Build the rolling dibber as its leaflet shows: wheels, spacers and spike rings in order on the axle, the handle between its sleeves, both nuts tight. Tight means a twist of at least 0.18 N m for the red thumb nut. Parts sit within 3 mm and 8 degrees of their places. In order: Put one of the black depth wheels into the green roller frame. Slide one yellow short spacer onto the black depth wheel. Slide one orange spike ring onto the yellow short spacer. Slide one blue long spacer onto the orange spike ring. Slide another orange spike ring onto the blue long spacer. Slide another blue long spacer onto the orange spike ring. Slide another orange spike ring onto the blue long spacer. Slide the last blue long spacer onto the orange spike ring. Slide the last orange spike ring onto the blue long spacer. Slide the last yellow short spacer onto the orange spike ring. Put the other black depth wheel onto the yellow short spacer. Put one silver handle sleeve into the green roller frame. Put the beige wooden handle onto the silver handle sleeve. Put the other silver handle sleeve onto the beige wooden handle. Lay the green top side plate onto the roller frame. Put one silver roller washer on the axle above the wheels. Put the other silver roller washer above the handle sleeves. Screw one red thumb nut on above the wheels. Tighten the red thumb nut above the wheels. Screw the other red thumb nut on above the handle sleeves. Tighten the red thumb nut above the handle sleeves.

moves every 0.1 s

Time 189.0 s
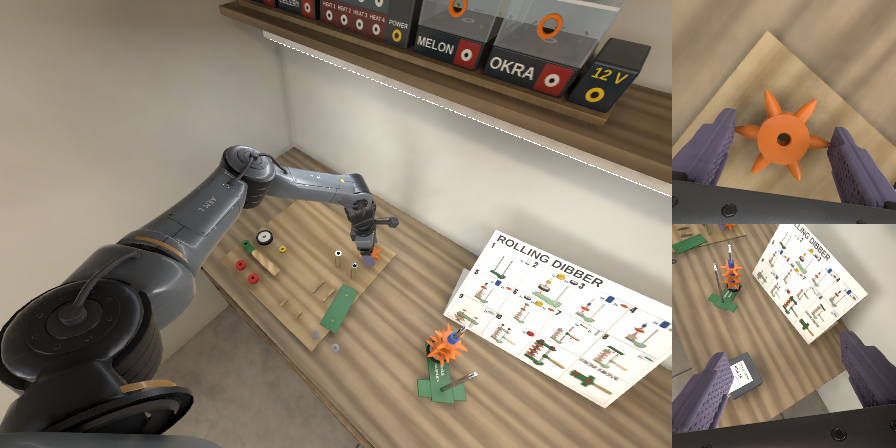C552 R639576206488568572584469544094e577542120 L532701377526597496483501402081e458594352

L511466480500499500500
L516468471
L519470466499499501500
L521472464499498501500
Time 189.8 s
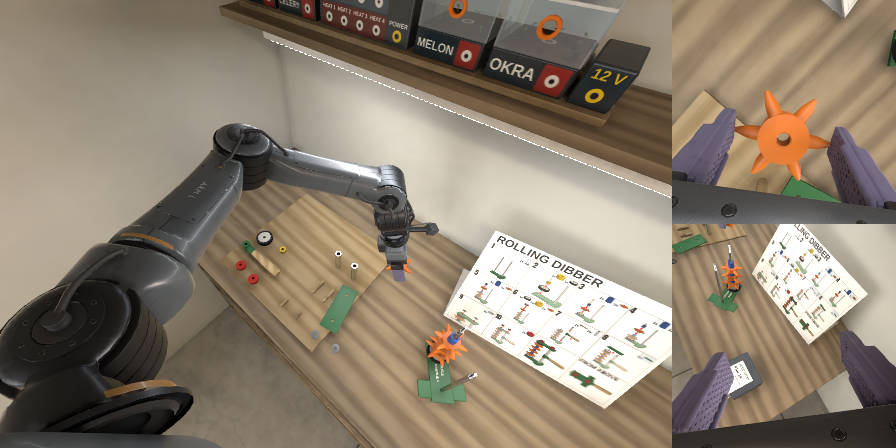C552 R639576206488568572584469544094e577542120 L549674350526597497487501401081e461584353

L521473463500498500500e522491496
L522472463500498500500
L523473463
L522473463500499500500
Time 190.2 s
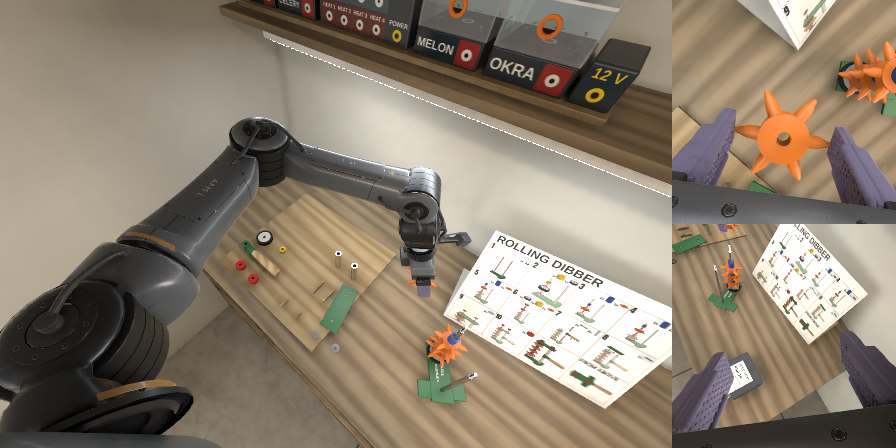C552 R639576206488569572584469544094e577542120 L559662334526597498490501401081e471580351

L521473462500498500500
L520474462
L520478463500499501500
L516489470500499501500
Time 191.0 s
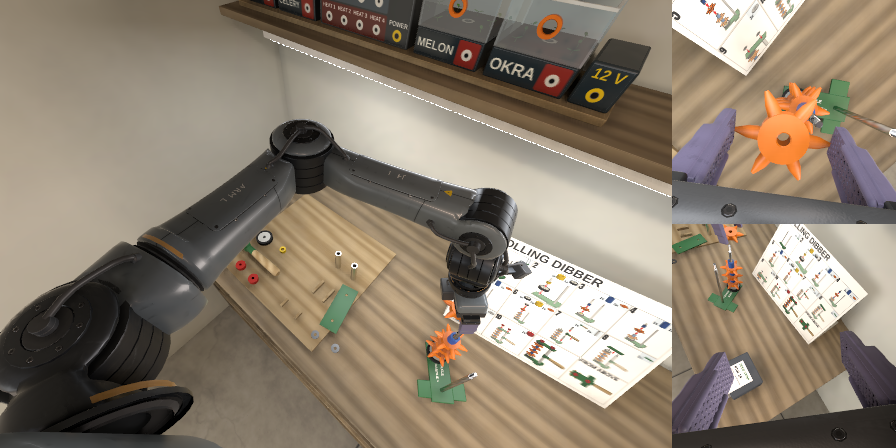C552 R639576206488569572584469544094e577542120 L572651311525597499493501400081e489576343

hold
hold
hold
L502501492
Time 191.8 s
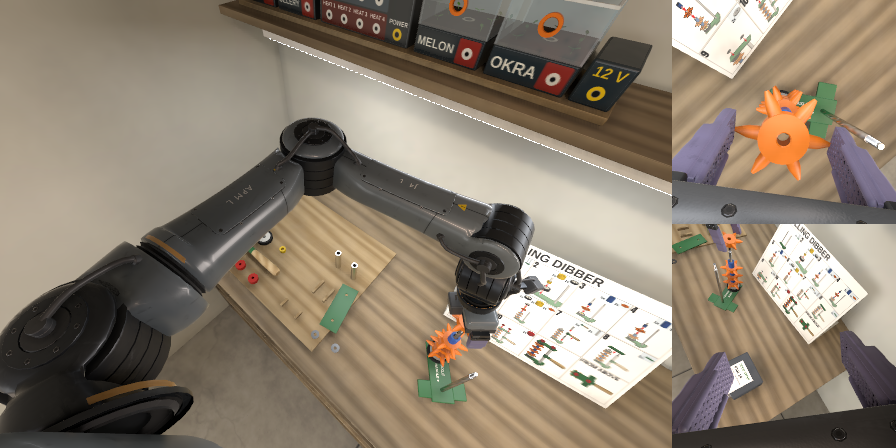C552 R639576206488569572584469544094e577542120 L574651303525597499492501400081e494573340

L501501495e503496498
L501503498e501497500
L501503500
L500504500
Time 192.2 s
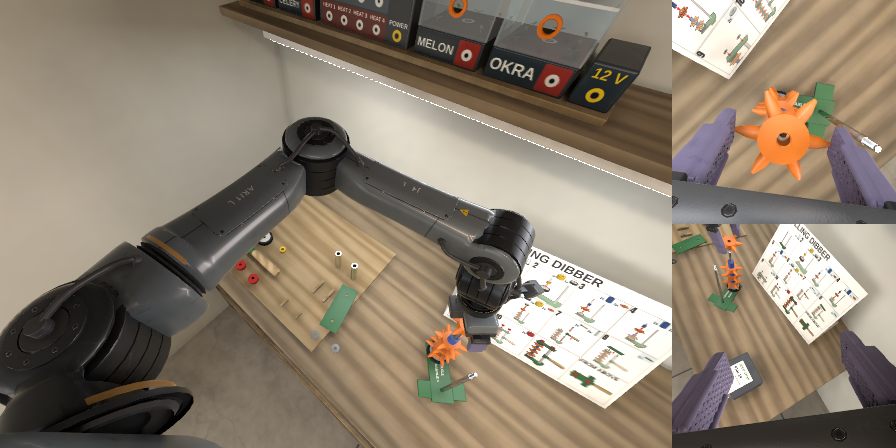C552 R639576206488568572584469544094e577542120 L574652302525597499492501400081e495573339

L500505500
L500508500
L500510500
L500512499
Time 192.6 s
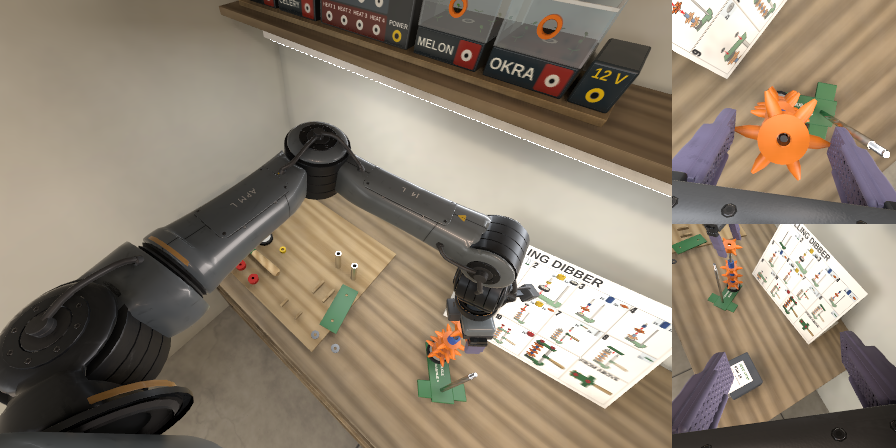C552 R639576206488568572584469544094e577542120 L574656302525597499492501400081e495574339

L500514499
L500522500
L500529500e499521499
L499526499
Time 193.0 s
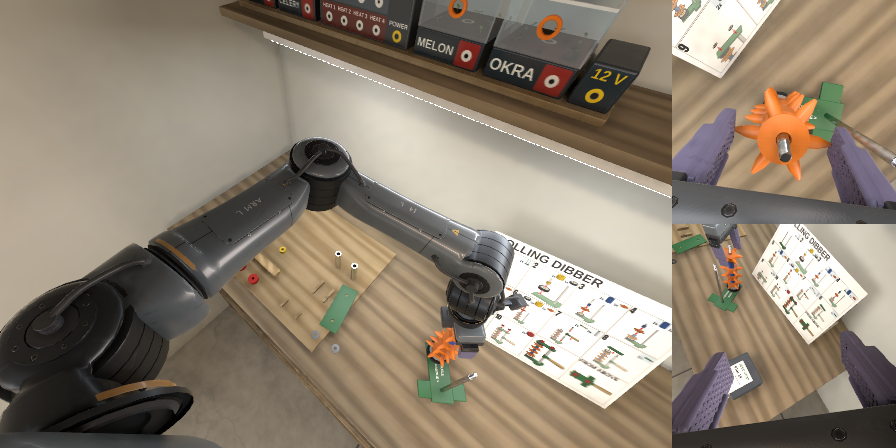C552 R639576206488569572584469544094e577543120 L574667302525597499492501400081e495581339

L500517499500500499514
L500508500
hold
hold
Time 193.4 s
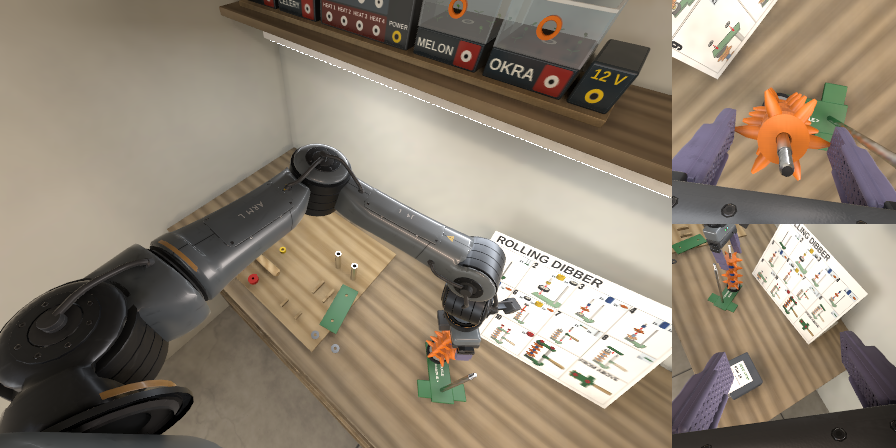C552 R639576206488568572584469544094e577543120 L574670302526597499492501400085e495584338

hold
L500500500
hold
hold
L491488502
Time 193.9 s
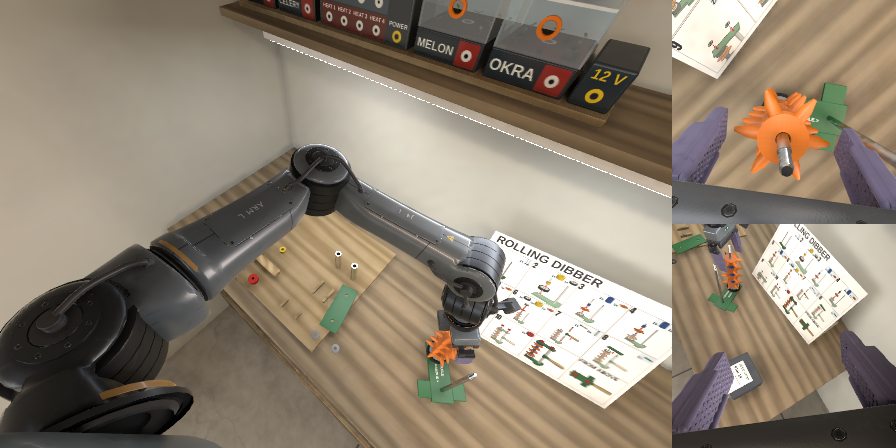C552 R639576206488569572584469544094e577543120 L573669302526597499492501400094e495584338

L481476505500500500460
L473475510500501499460
L467482514499502498460
L461495522499503497460
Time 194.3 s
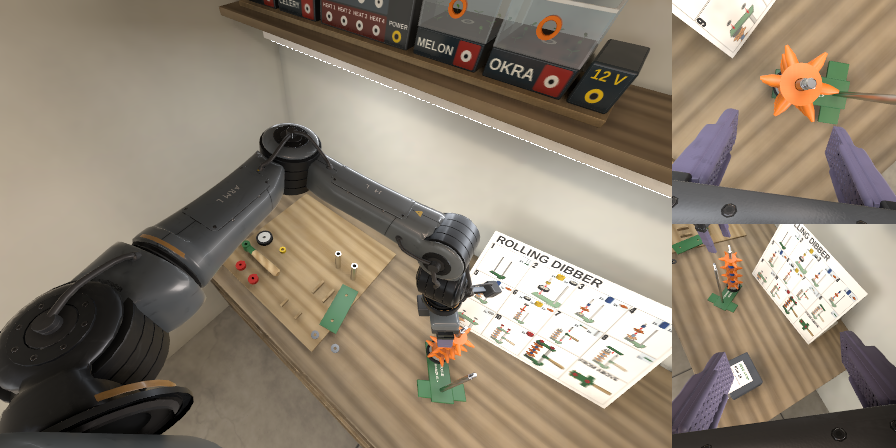C552 R639576206488568572584469544094e577543120 L561660307529596498490500400070e483579346

L459507528499505495461
L458514530498505495500
L459515531498505495500
L461515531499505494500
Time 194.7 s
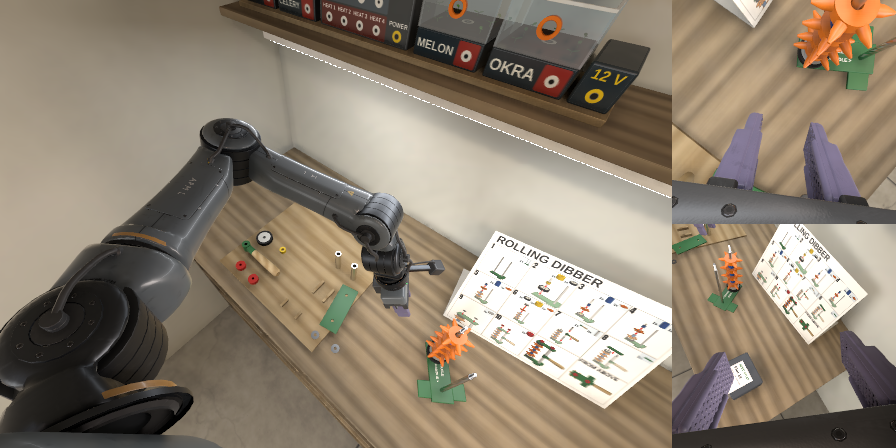C552 R639576206488568572584469544094e577543120 L542666320536593493483500402038e456582354

L461516531499505494500
L459516531498505494500
L458515531498505494500
L459514531499505494500
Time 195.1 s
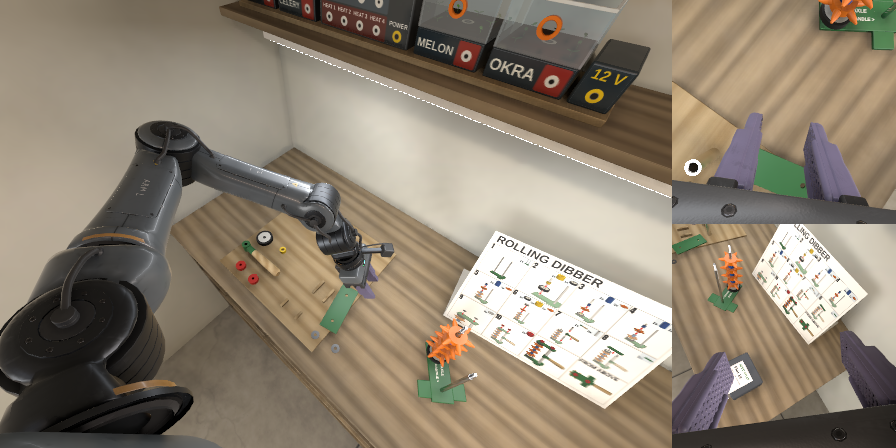C552 R639576206488568572584469544094e577543120 L524672334544589489475500403038e428583353

L459514532499505494500
L460514532498505495500
L460514532498505495500
L460513531498505494500
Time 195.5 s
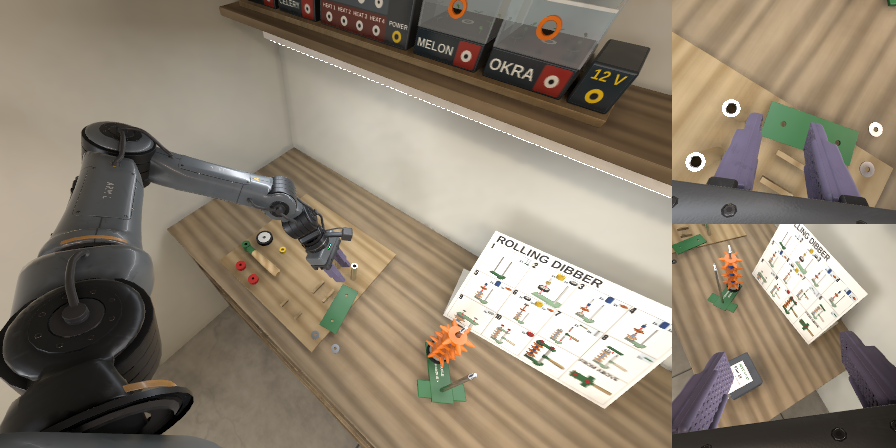C552 R639576206488568572584469544094e577543120 L505679348550585483468500405038e410580347

L458513530498505494500
L458513530498505495500
L459513530497505495500
L459514531497505495500
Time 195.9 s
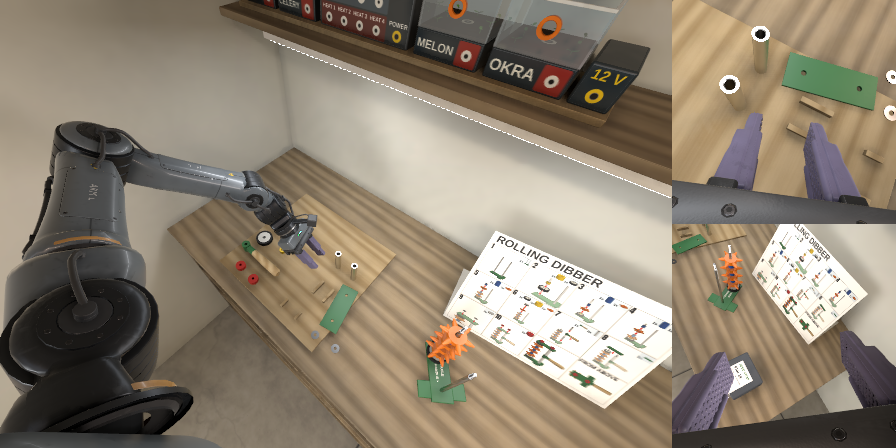C552 R639576206488568572584469544094e577543120 L486684361555580476460499408038e403578343

L458514531498505495500
L459513530498505494500
L460513530497505495500
L462515531497505495500
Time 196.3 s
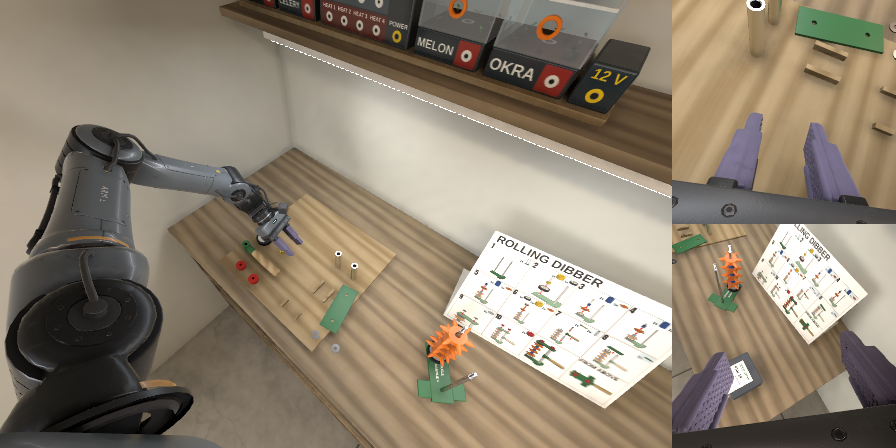C552 R639576206488568572584469544094e577543120 L468690374559574468453500412038e404580344

L465518530498504495500
L474523521499503496500
L485525511
L494516503
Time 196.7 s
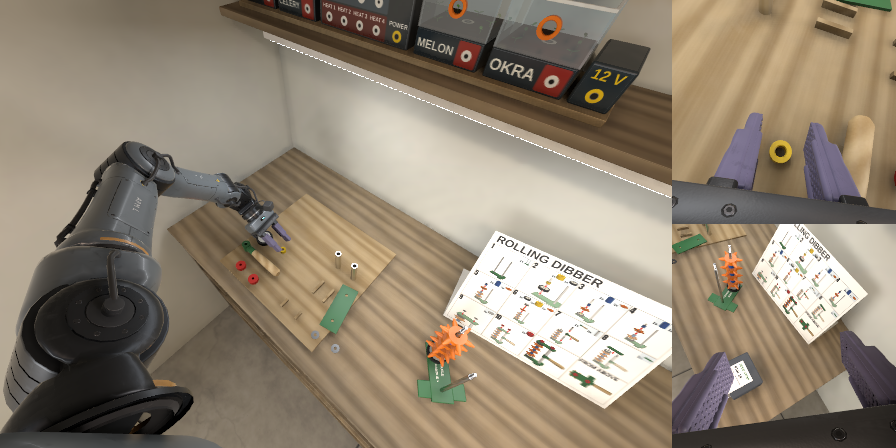C552 R639576206488569572584469544094e577542120 L458700382561570464449500414038e412590346

hold
L500500501
L501500501500500500500
hold
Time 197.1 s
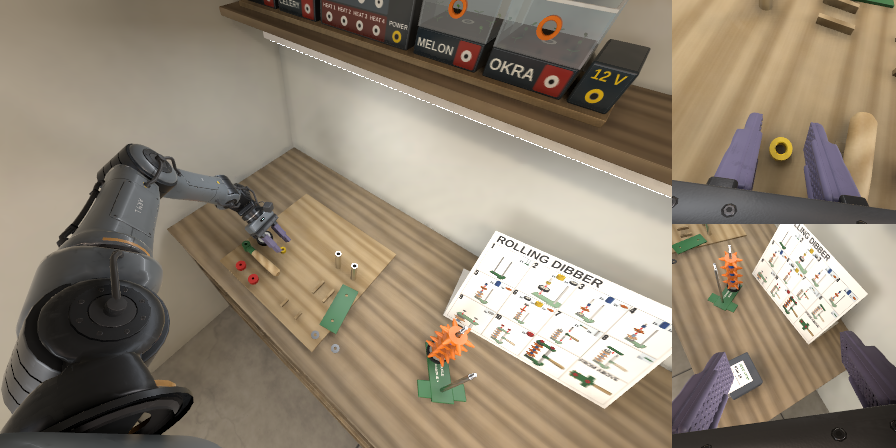C552 R639576206488569572584469544094e577543120 L458700382561571465450501414038e413591346

hold
L500507499
L500514499
L500515499
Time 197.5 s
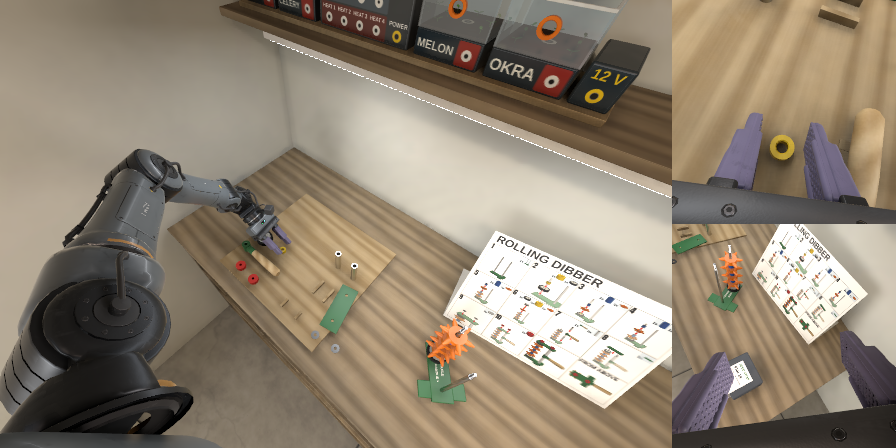C552 R639576206488569572584469544094e577543120 L458704382561571465450501414038e414594346

L500511500
L500506500
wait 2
L500500500500500500471
hold
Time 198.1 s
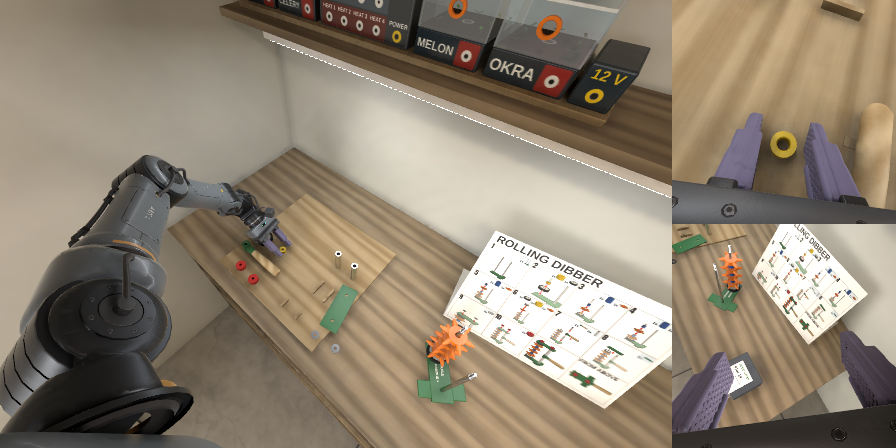C552 R639576206488568572584469544094e577543120 L458706382561571465450501414038e415597346

hold
hold
hold
hold
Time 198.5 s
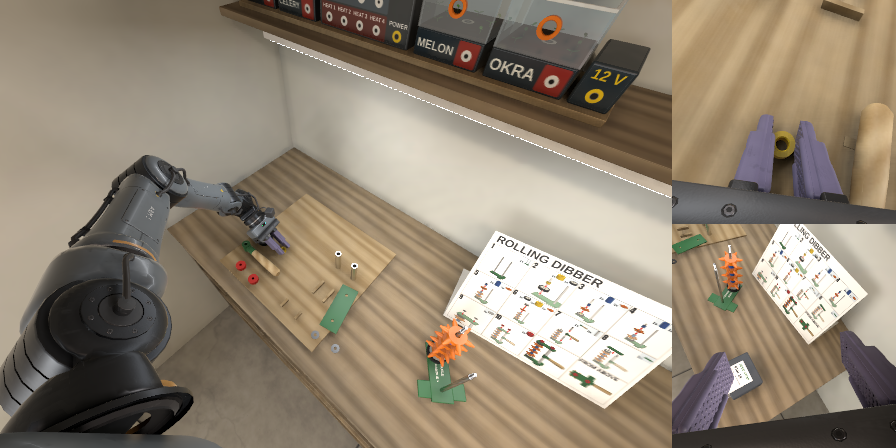C552 R639576206488568572584469544094e577543120 L458706382561571465450501414020e415597346

hold
hold
L502485499
L506471496
L514466490
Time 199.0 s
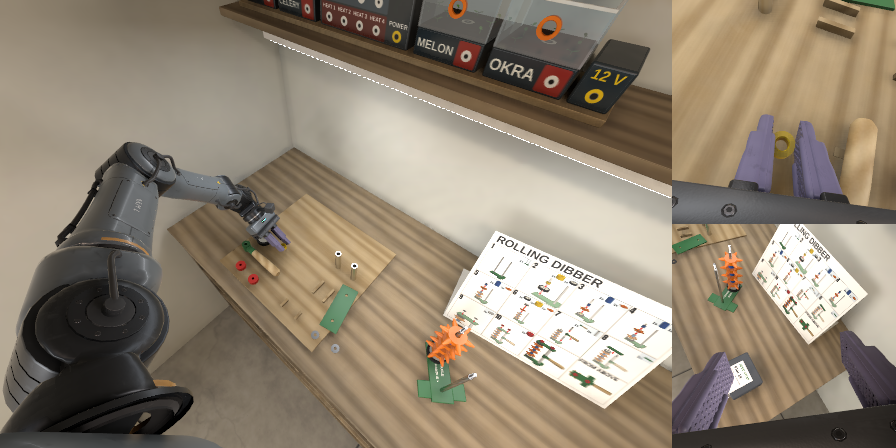C552 R639576206488568572584469544094e577543120 L460698381562571465450501413020e412590346

L525469481
L533474475
L538478473
L540481472
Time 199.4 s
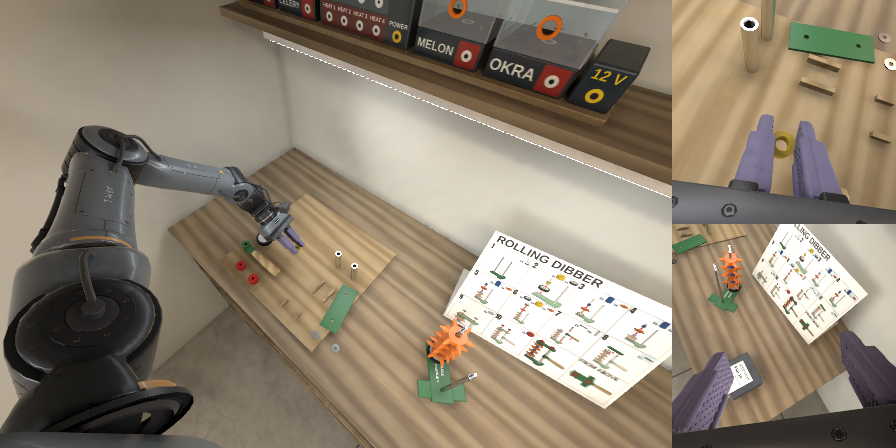C552 R639576206488568572584469544094e577543120 L475687370561571465450501414020e406581344

L541481471
L540482471
L541483472
L541483472
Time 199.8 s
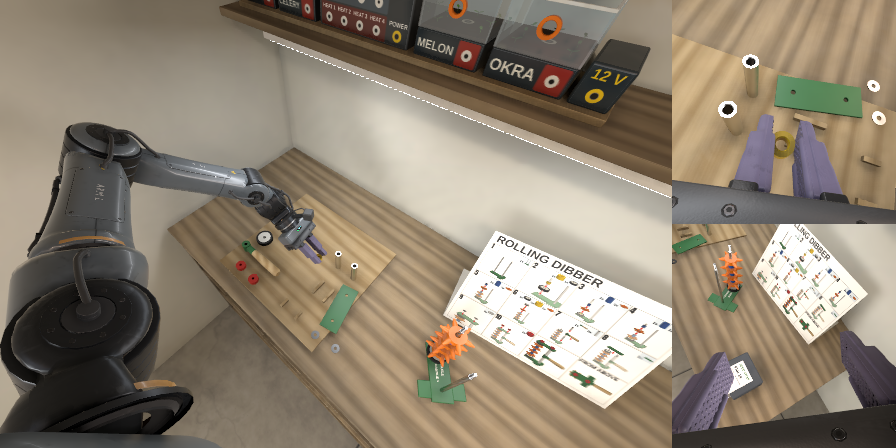C552 R639576206488568572584469544094e577543120 L494679357561571465450501414020e405579344

L540482471
L540481470
L541482471
L541483471
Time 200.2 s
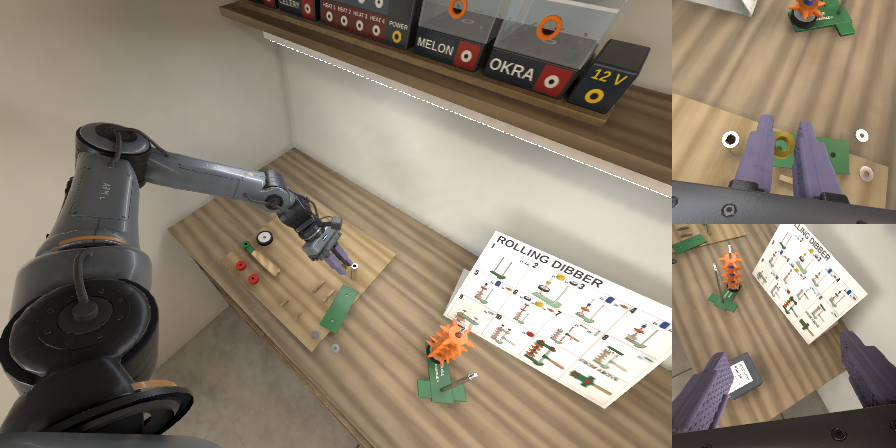C552 R639576206488569572584469544094e577543120 L509672346561571465450501414020e408580346

L540483472
L540482472
L541482473
L541481472e528503509
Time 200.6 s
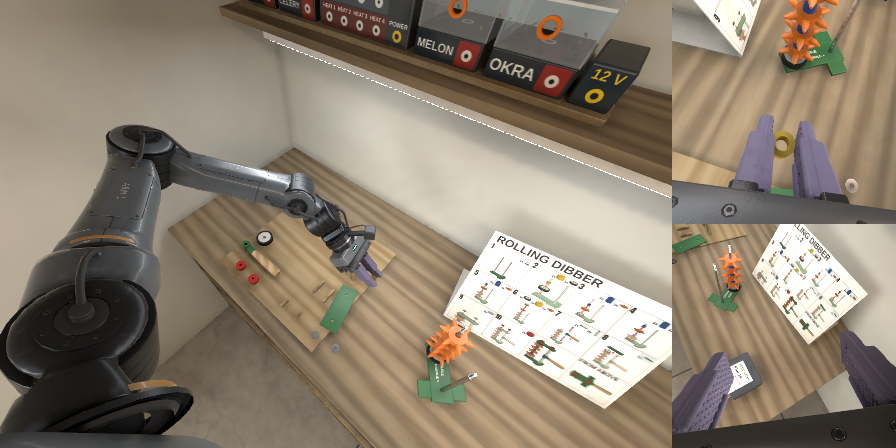C552 R639576206488569572584469544094e577542120 L530664333561571465450500414020e417583350

L540480472
L540480472
L541482472
L541481472
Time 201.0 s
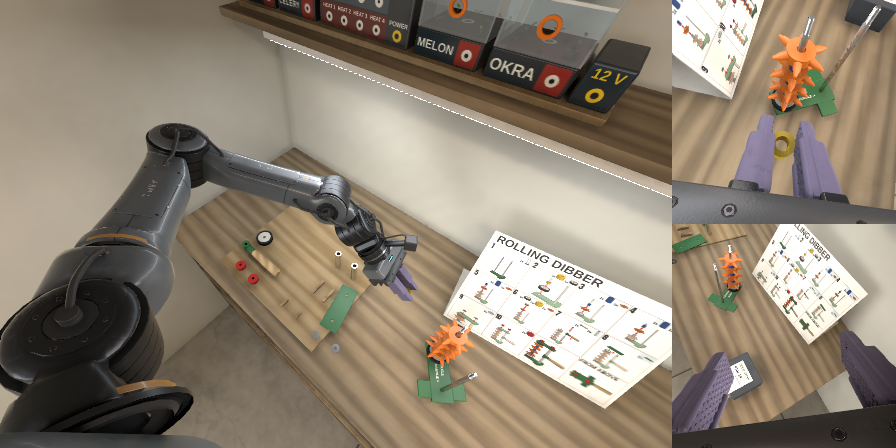C552 R639576206488569572584469544094e577542120 L546656322561571465450500414020e432584353

L540480473
L539483473
L538488473
L530495478e536502497
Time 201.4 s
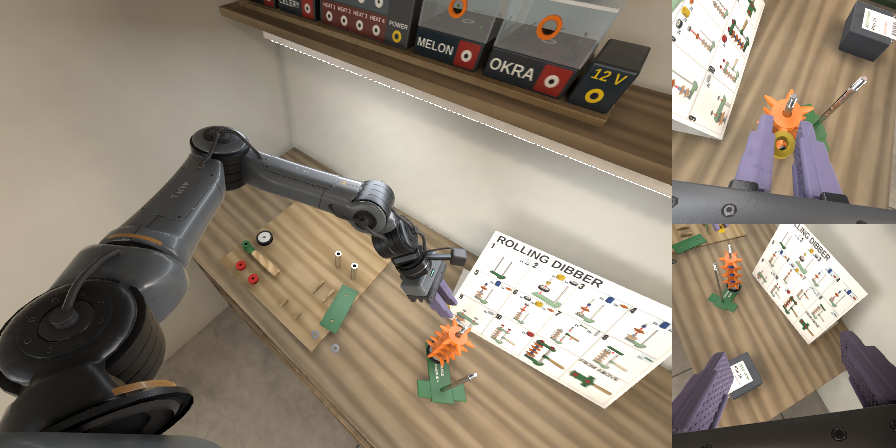C552 R639576206488569572584469544094e577542120 L564649310561571465450500414020e450586354

L520502484e525501497
L510503492
L504501497
hold
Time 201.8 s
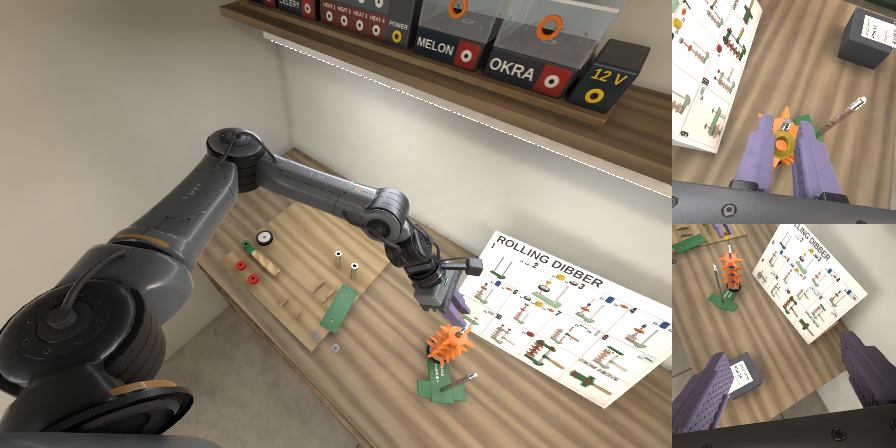C552 R639576206488569572584469544094e577542120 L570649306561571465450501414020e457586353

L500500500
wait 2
L506501495
L511501491
L511501491
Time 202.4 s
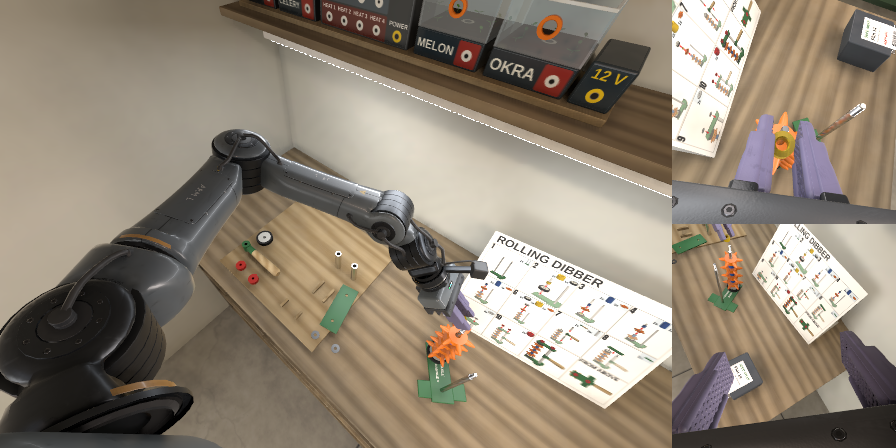C552 R639576206488568572584469544094e577542120 L571650304561571464450500414020e460587353

L508501493
L506501495
L504501497
L501502499
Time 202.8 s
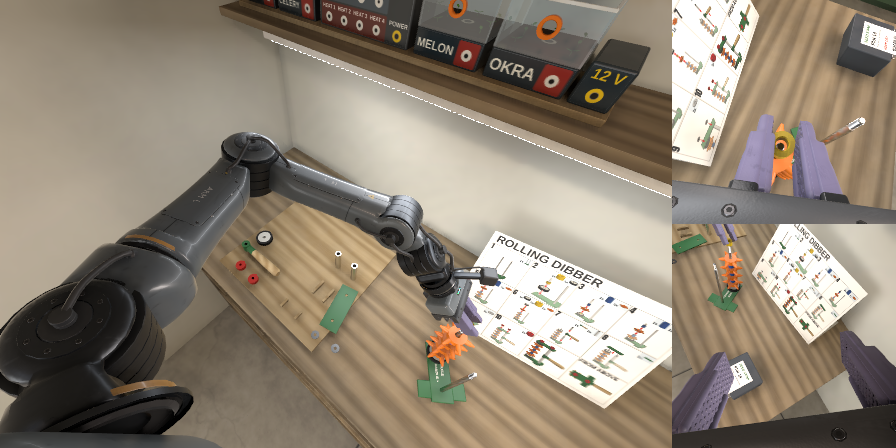C552 R639576206488569572584469544094e577542120 L575650302561571465450501414020e464588352

L499504500
L500505500
L500505500
L500507500
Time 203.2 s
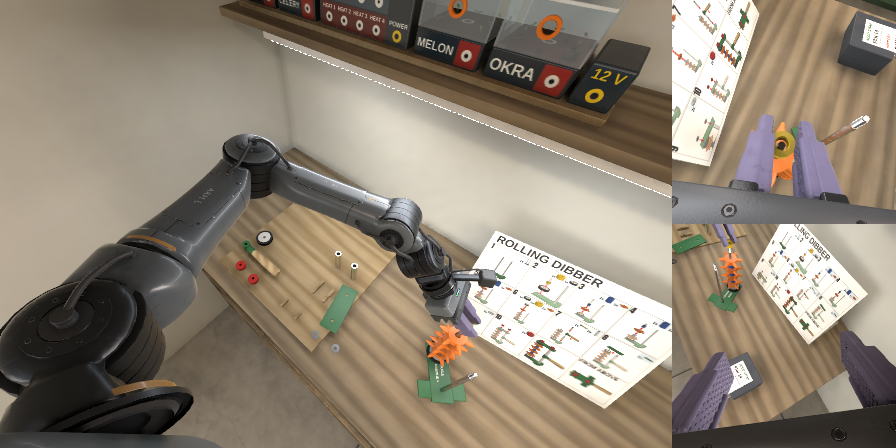C552 R639576206488568572584469544094e577542120 L575652302561571465450501414020e464588352

L499509500
L500510499
L500512499
L500517500
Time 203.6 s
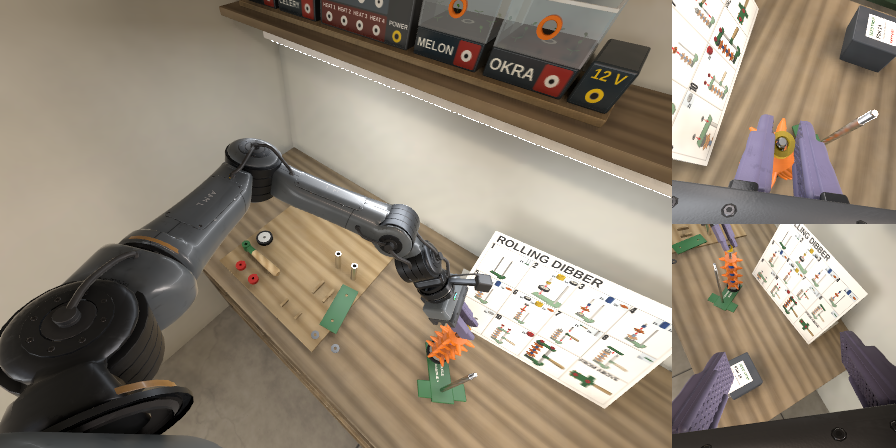C552 R639576206488568572584469544094e577542120 L575657301561571465450501414020e464591351

L500521500
L499519499
L499513500500500500517
L499506500
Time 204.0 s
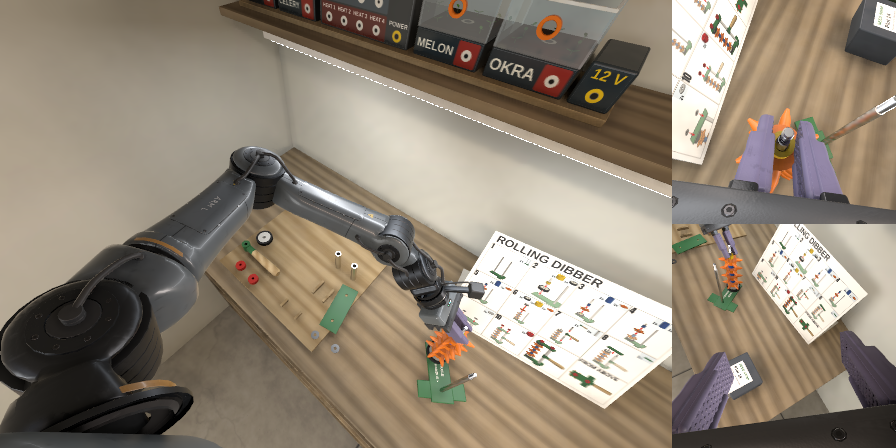C552 R639576206488568572584469544094e577542120 L575664301561570464449500414020e465594350

hold
hold
hold
L500500500
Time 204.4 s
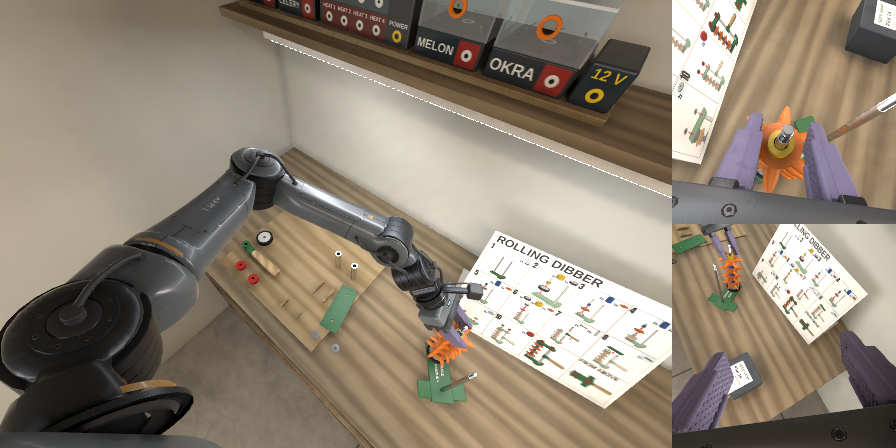C552 R639576206488568572584469544094e577542120 L575665301561570464449501414037e464594350

hold
hold
hold
L490491506
L479483513
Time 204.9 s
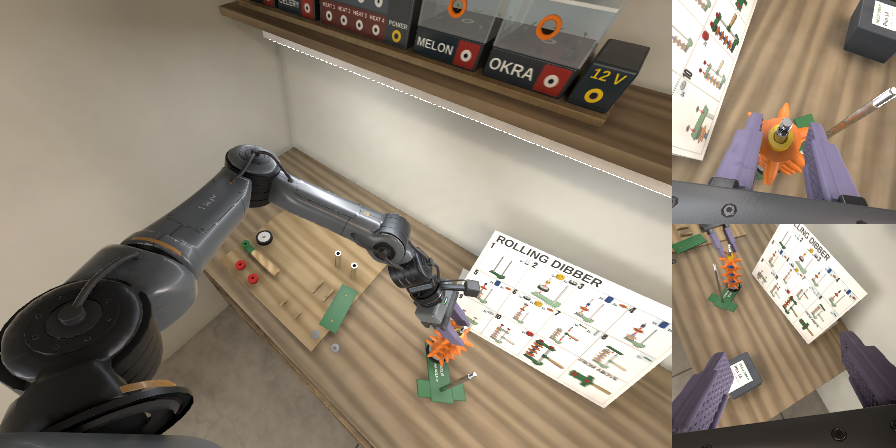C552 R639576206488569572584469544094e577542120 L573663302561570464449500414037e462594351

L473482518
L471485519500499500536
L466492523500495500500
L460500529500490501500
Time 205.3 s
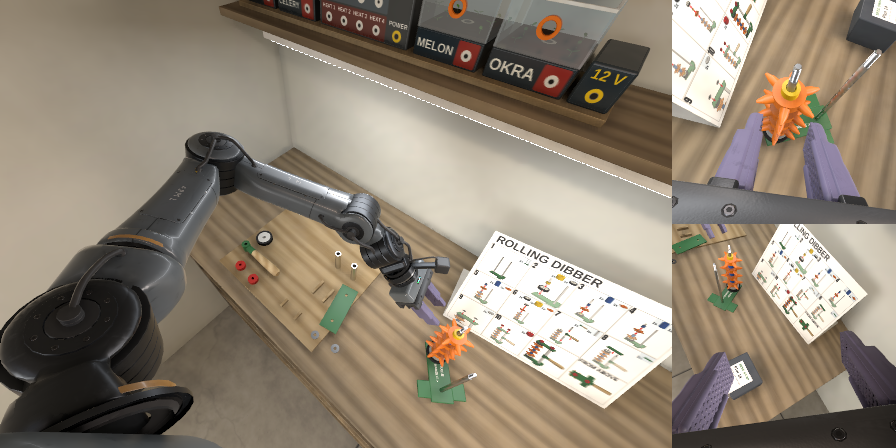C552 R639576206488568572584469544094e577543120 L557657312563571468455501411043e446589354

L458508531500488501500
L460512532500488500500
L460514531500489500500
L460514531500489500500
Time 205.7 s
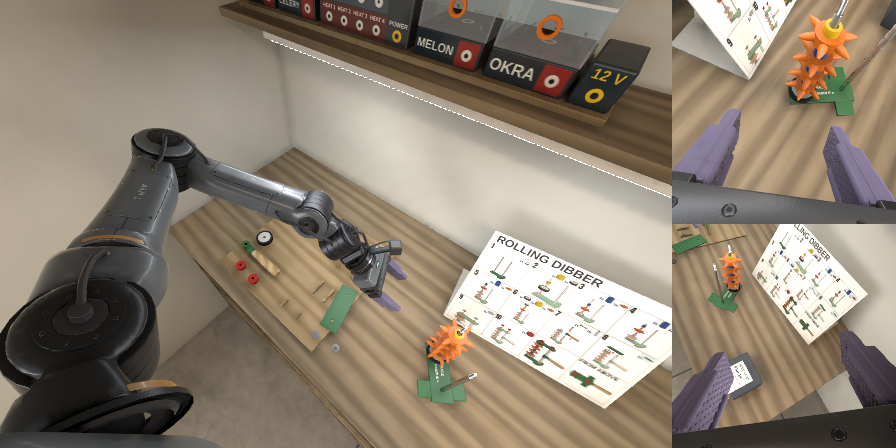C552 R639576206488568572584469544094e577543120 L539662326568571480471501404073e425586351

L461514530500488500500
L461514531500488500500
L461514530500488500500
L460513530500488500500
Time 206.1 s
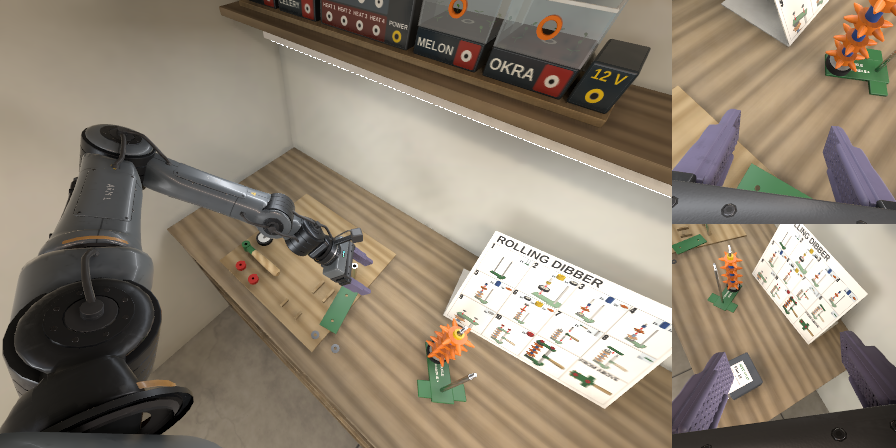C552 R639576206488568572584469544094e577542120 L521668339570571493490501401073e409581346

L459513530500488500500
L459514531500488499500
L459514531500488500500
L460513531500488500500
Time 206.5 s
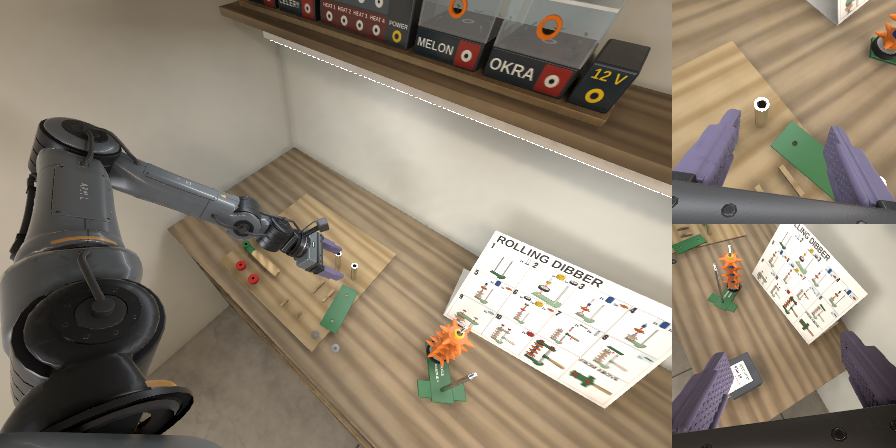C552 R639576206488568572584469544094e577542120 L502674353570571506508500400073e399575341

Re500500500 L460512531500488500500e484493489
L459513530500488500500
L459513531500488500500
L457515531500488500500
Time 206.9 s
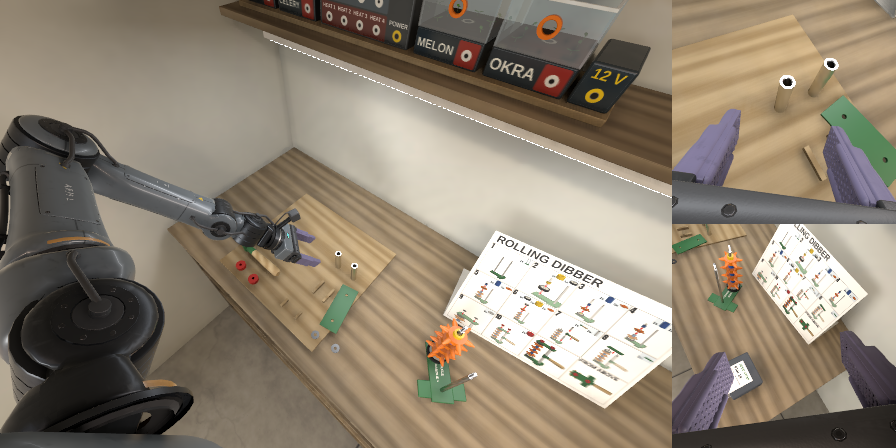C552 R639576206488568572584469544094e577542120 L483680366568571519526500404073e393572337

L457514531500488500500
L458513531501488500500
L459512531501488500500
L459513530500488500500
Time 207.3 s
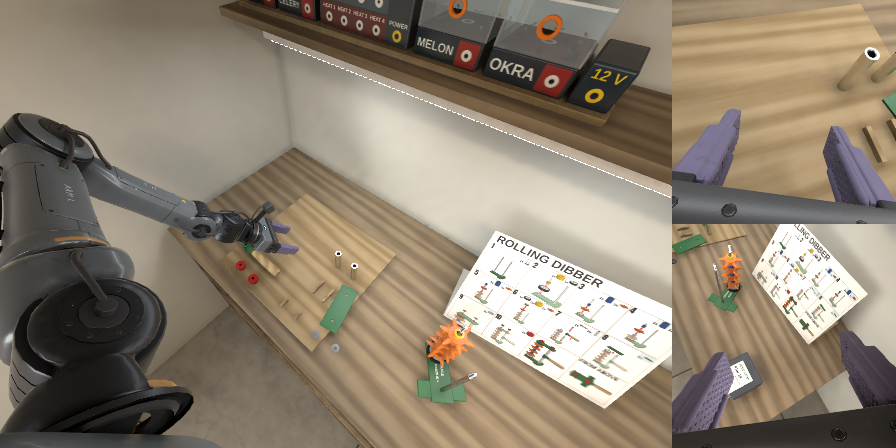C552 R639576206488568572584469544094e577542120 L464686379564571531543500410073e392570336

L458513530500488500500
L456513530500488500500
L457515529500487500500
L461518527500488500500
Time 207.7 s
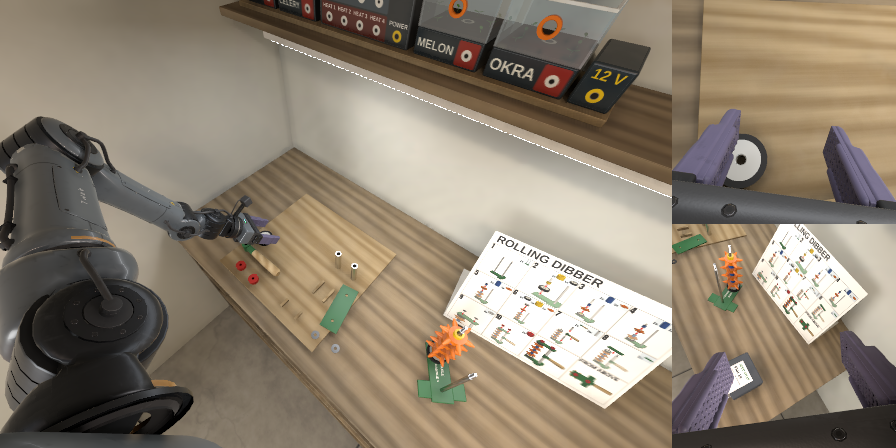C552 R639576206488568572584469544094e577542120 L447691390558571541558500418073e394573337

L474521520501492500500
L485522511501496501500
L494515504
hold
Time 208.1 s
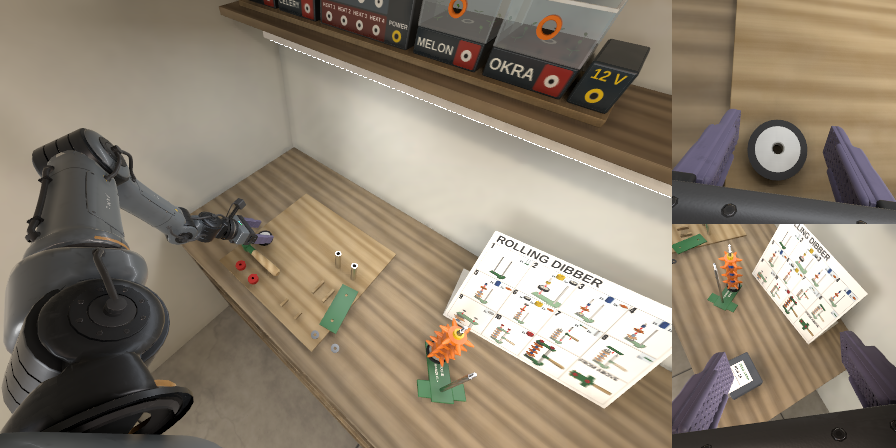C552 R639576206488569572584469544094e577542120 L439699396554571545564501423073e399579341

L500500501500500500500
L501500500
L501501500
L500508500
